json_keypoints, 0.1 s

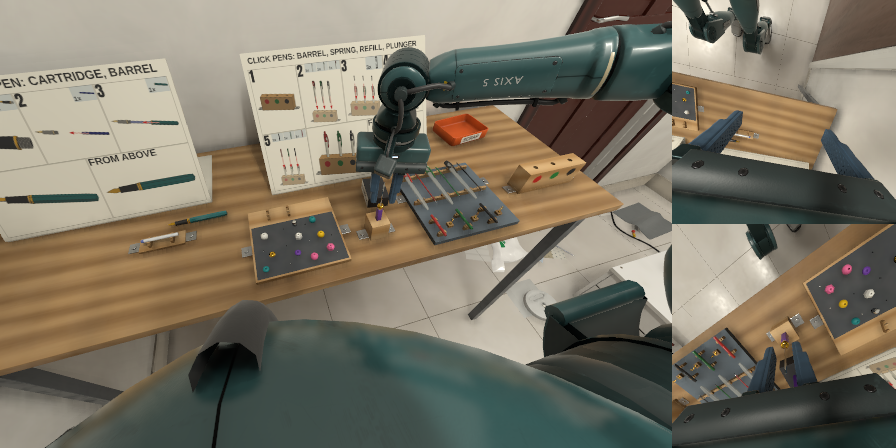R 432 -209 113, 0 0 -100, 33 94 0, 24. L 311 364 287, 0 0 -100, 0 100 0, 110. Base. Head -16 51. Camera 103 -21 477, 61 -18 -77, -28 -96 0
{"right": {"points": [431.6, -208.6, 232.8, 424.5, -229.5, 112.9, 438.9, -188.3, 112.8]}, "left": {"points": [311.0, 364.3, 407.5, 311.0, 429.4, 287.5, 311.0, 299.4, 287.5]}, "base": [0.0, 0.0, 0.000], "head": [-0.281, 0.884]}

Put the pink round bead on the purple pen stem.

{"right": {"points": [430.4, -203.4, 275.7, 423.1, -224.3, 155.8, 437.5, -183.2, 155.7]}, "left": {"points": [310.7, 364.4, 407.5, 310.7, 429.5, 287.5, 310.7, 299.5, 287.5]}, "base": [-0.2, -0.2, 0.000]}
